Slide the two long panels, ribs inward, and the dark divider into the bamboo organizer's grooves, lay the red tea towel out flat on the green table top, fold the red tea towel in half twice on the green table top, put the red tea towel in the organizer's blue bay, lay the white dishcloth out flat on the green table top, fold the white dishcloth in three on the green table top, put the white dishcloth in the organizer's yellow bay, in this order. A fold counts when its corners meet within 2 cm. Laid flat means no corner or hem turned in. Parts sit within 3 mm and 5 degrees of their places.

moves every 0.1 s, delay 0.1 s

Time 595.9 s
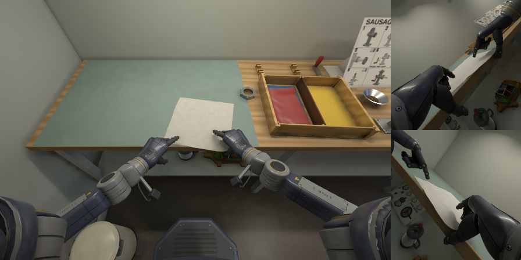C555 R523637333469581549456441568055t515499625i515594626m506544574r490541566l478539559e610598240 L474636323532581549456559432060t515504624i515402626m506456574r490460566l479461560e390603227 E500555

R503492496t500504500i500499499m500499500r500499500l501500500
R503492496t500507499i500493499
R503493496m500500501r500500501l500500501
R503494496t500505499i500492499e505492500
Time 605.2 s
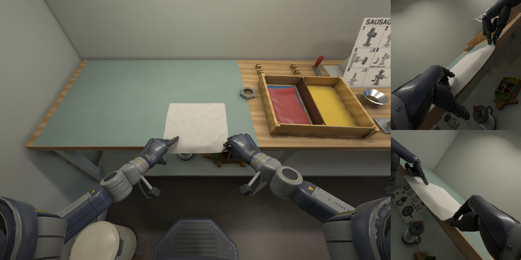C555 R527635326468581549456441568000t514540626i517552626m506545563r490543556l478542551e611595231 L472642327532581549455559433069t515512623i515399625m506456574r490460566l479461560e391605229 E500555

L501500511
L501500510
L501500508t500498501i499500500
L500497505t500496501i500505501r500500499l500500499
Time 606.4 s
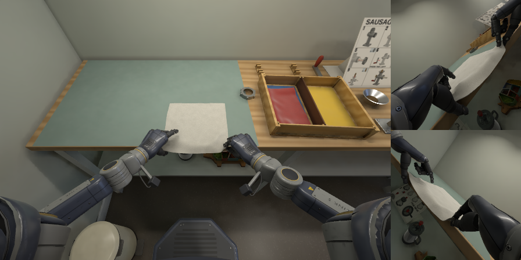C555 R527635326468581549456441568000t514540626i517552626m506545563r490543556l478542551e611595231 L472636332532581549455559433045t516495626i516413627m506456573r490460565l479461559e387601236 E500555

L497493496t500503499i500495499m500500501r500500501l500500501
L498494496t500489500i500511500m500500498r500500499l501500499
L498494496t500496500i500504500m499500500r500500501l501500500
L498495497t500492499i500508499m500500501
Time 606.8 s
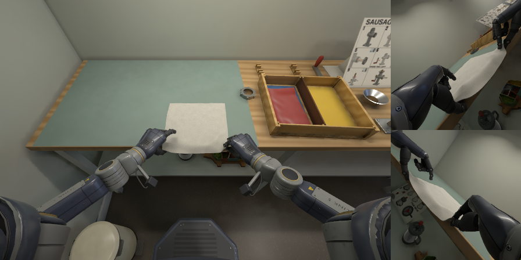C555 R527635326468581549456441568000t514540626i517552626m506545563r490543556l478542551e611595231 L471633330532581549455559433036t515489625i515419626m506457573r490460565l479461559e385599236 E500555

L498497498t500494499i500504499m500500501r500499500
Lt499500500i500502500r500499500
L500499499t500495500i500507500
Lt500501500i500499500r500500501
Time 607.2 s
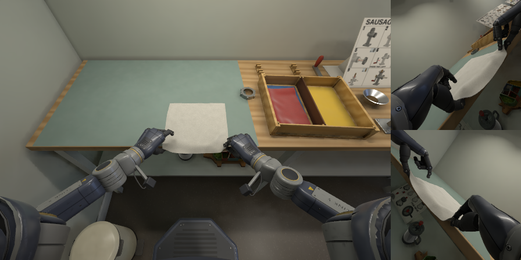C555 R527635326468581549456441568000t514540626i517552626m506545563r490543556l478542551e611595231 L470632330532581549455559433029t515484624i515424626m506457574r490459566l479461559e384598235 E500555

hold
Lt500502500
hold
Lt500498500i500501500
L499501497t501489499i501510499m500500499r500500498l500500499
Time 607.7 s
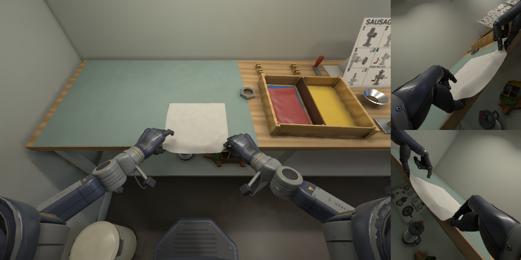C555 R527635326468581549456441568000t514540626i517552626m506545563r490543556l478542551e611595231 L470632330532581549455559433032t515486624i515421625m506457574r490459566l479461559e384598235 E500555

L498502496t500495500i500505500m500500501r500501500l499500500
L498501496t500496500i500504500m500500501
L498501496t499498500i499503500r500500501l500500501
L498501496
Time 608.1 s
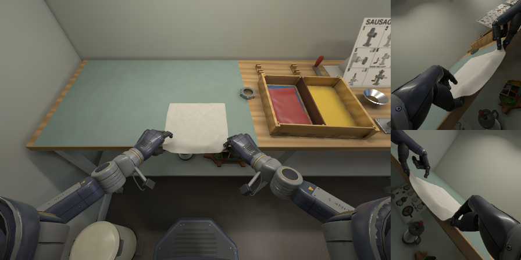C555 R527635326468581549456441568000t514540626i517552626m506545563r490543556l478542551e611595231 L469633329532581549455559433022t515479624i515428625m506457575r490460566l478461559e385598233 E500555

L498502496t500491500i500510500
L498502496t500495499i500505499m500500499r500500499l500500499
L498502496t500500501i500501500m500500499l501500500
L498502496t500495500i500504500m500499500
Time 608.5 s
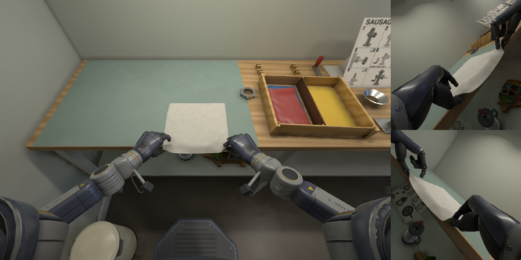C555 R527635326468581549456441568000t514540626i517552626m506545563r490543556l478542551e611595231 L468634327532581549456559433014t515474624i515434625m506457574r490460566l479461559e385598231 E500555

L498501496t500498501i500502501m500500501
L498501496t500495500i500504500
L498501497t500495500i500505500
Lt500495500
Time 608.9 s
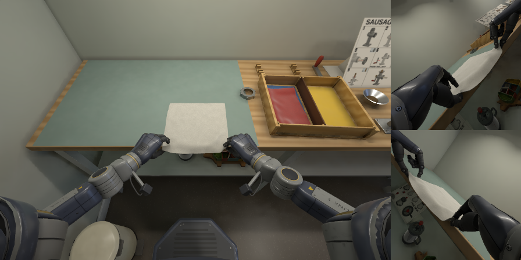C555 R527635326468581549456441568000t514540626i517552626m506545563r490543556l478542551e611595231 L468635326532581550456559433007t515469625i515438625m506457575r490460566l479461560e385598229 E500555

Lt500495500i501505500
Lt500495500i501505500
Lt500495500i501505500
Lt499495500i500505500
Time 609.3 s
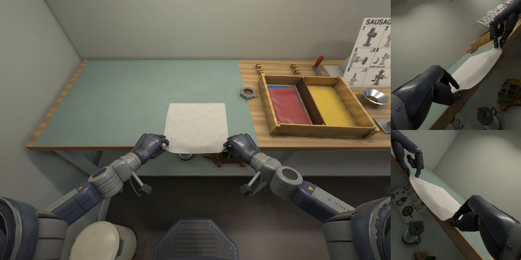C555 R527635326468581549456441568000t514540626i517552626m506545563r490543556l478542551e611595231 L468635326532581549455559433000t515463625i516444626m506457575r490460566l479461560e385598229 E500555

Lt499495500i500505500
Lt500494500i501505499
Lt500493499i501507498
Lt500492499
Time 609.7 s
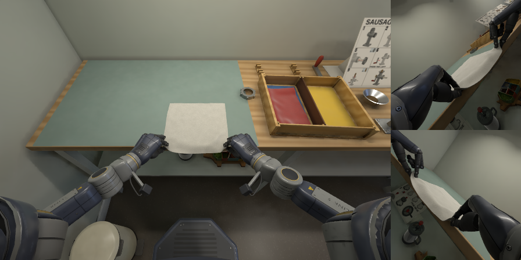C555 R527635326468581549456441568000t514540626i517552626m506545563r490543556l478542551e611595231 L468635326532581549455559433000t515460626i516446626m506457575r490460566l479461560e385598229 E500555

Lt501488495i502512496m500500499l500500499
Lt503476489i505524489m500500497r500500497l500500498
Lt505463482i508536480l500500497
Lm500500497r500500497
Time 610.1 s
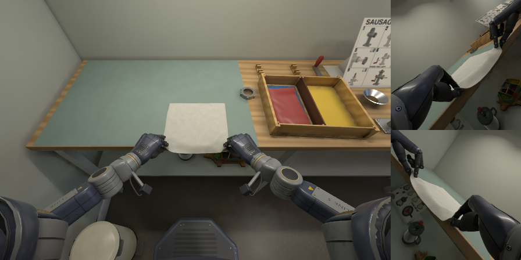C555 R527635326468581549456441568000t514540626i517552626m506545563r490543556l478542551e611595231 L468635326532581549455559433000t513457625i517450625m506456572r490460563l479461557e385598229 E500555

Li507533481m500500497r500500497l500500497
Lm500500497r500500497
Lm500500497r500500497l501499498
R500498500499501500500 L501498500499499500500m500500497r500499497l501499498
